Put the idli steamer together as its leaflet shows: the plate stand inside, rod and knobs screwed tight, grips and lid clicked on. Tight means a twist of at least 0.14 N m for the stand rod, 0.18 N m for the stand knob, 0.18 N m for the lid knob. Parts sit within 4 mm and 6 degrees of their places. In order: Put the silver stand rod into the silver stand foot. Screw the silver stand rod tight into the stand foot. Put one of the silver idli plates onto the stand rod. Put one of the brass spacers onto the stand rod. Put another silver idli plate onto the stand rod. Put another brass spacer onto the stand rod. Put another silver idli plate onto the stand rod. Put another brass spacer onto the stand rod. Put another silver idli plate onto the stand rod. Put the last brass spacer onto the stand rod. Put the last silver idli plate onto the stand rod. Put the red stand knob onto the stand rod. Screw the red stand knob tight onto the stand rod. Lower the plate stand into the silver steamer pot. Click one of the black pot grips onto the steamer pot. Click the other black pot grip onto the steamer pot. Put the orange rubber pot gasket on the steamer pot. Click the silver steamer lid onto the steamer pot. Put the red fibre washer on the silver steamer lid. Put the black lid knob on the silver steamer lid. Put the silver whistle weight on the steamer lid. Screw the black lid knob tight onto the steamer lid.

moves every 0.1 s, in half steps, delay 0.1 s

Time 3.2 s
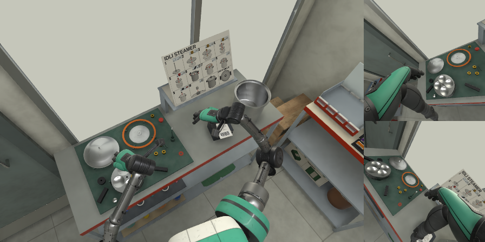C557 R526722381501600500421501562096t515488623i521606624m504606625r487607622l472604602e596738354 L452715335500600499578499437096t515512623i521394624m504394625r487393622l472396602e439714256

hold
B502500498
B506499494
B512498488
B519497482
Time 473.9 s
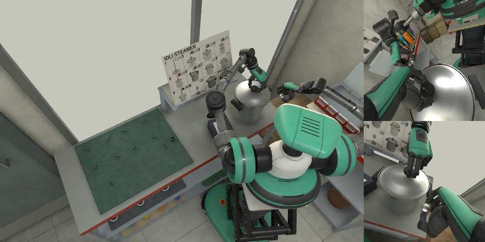C557 R639762453478597490458500591008t518530607i518562608m506545563r490543556l478542551e730738389 L605757468501600499416501555033t517479625i524429626m506433625r490457556l478458551e541726419

L504510502500478500500i499508498
L504502500500484500500t494477494i499510498m500504499
L504496502t496476494
L505490502m500506498
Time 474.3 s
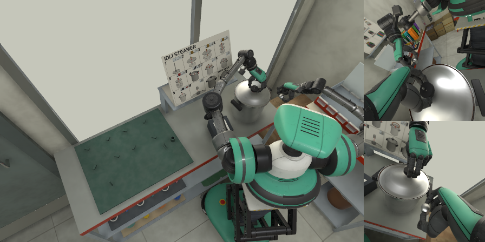C557 R639762453478597490458500591008t518530607i518562608m506545563r490543556l478542551e730738389 L605758468501600499411501545033t514479624i525430625m507432625r490457556l478458551e537727418

L506486501t497479494
L505486498t497481495i498510498m500505498
Lt499485496i498508498m500504498
Lt500488497i498508498
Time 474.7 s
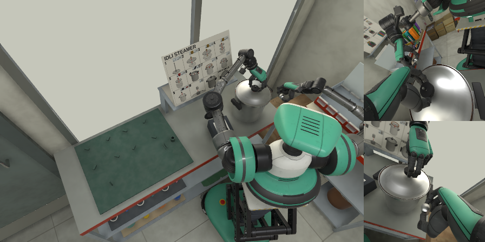C557 R640762453477597490458500591008t518530607i518562608m506545563r490543556l478542551e730738389 L606757469501600498411502545033t511478624i525429626m507430626r490457556l478458551e538726418

Lt501489498i499507499m500504499
Lt502489498
L499492497t503486497i499508498m499505498
L499494497t503488498m499505498
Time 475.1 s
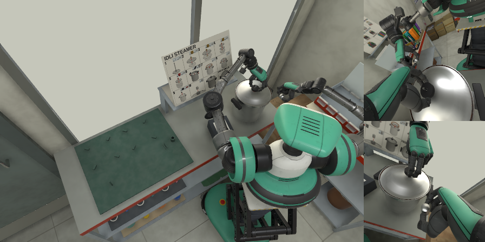C557 R640762453477597490458500591008t518530607i518562608m506545563r490543556l478542551e730738389 L606756468501600499411502545034t511479624i524429626m507429626r490457556l478458551e538726418

L503500499t503489498i499507498m500504498
L504506502t504487498m500504499
L504510502500506500500t504484497i499508498m500505499
L502512501499512502500t504481496i498510498m500506499
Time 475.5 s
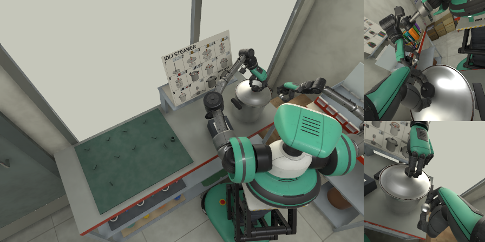C557 R639762453478597490458500591008t518530607i518562608m506545563r490543556l478542551e730738389 L606757469501600499411502546034t512479624i524429625m507430625r490457556l478458551e539726418

L502512501499522502500t504480495m500506498
L502512501499528502500
L503512499500520500500t502480495i499511497
Lt500476494i499513497m500506498
